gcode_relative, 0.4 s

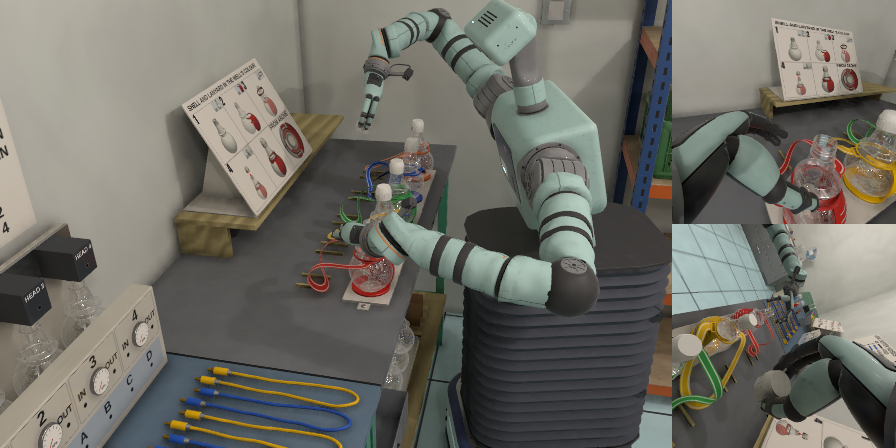R 451 -109 1074, 34 8 -94, 11 99 12, 28, tips 12 18 104, 21 59 105, 5 59 105. L 467 241 950, -21 -74 -64, -94 34 -9, 71, tips 13 2 104, 20 -81 105, 5 -81 105. Base. Camera 486 1394 1596, 3 -88 -47, -100 -1 -5

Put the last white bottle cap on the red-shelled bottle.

T1 G91 G1 X-8.6 Y114.9 Z1.0 A-3.5 B-1.8 C18.5 S14.0
T2 G91 G1 X0.1 Y0.7 Z-0.2
